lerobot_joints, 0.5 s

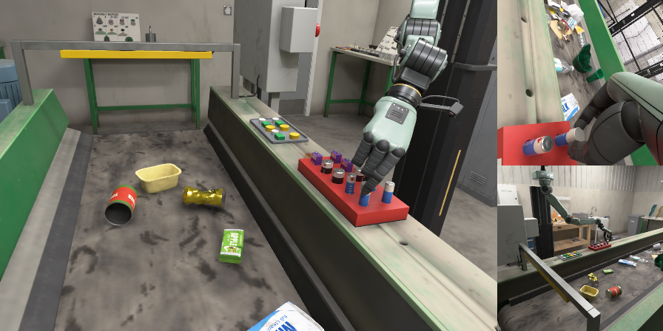R joints -51 32 61 -19 -54 4, 571 529 278, 23 -15 -96, 67 74 5, 6, tips 17 38 148, 21 74 149, 8 54 76, -13 52 67. Torso joints 827. Base. Camera 997 1055 590, -29 -86 -41, -95 30 5
{"j1.pos": -51.4, "j2.pos": 32.0, "j3.pos": 61.1, "j4.pos": -18.8, "j5.pos": -54.5, "j6.pos": 4.4, "grip.pos": 5, "thumb_x.pos": 17.3, "thumb_y.pos": 38.5, "thumb_z.pos": 148.2, "index_x.pos": 21.3, "index_y.pos": 74.1, "index_z.pos": 149.2, "middle_x.pos": 7.8, "middle_y.pos": 53.5, "middle_z.pos": 75.8, "ring_x.pos": -13.4, "ring_y.pos": 52.2, "ring_z.pos": 67.3, "t1.pos": 826.8, "forward.pos": 0.0, "left.pos": 0.0, "turn_left.pos": 0.0}

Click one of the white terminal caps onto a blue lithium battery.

{"j1.pos": -51.4, "j2.pos": 31.9, "j3.pos": 61.8, "j4.pos": -18.6, "j5.pos": -55.1, "j6.pos": 4.2, "grip.pos": 0, "thumb_x.pos": 19.9, "thumb_y.pos": 48.8, "thumb_z.pos": 145.1, "index_x.pos": 22.5, "index_y.pos": 63.5, "index_z.pos": 146.3, "middle_x.pos": 7.8, "middle_y.pos": 53.6, "middle_z.pos": 75.9, "ring_x.pos": -13.4, "ring_y.pos": 51.7, "ring_z.pos": 67.2, "t1.pos": 826.8, "forward.pos": -0.2, "left.pos": 0.0, "turn_left.pos": 0.0}
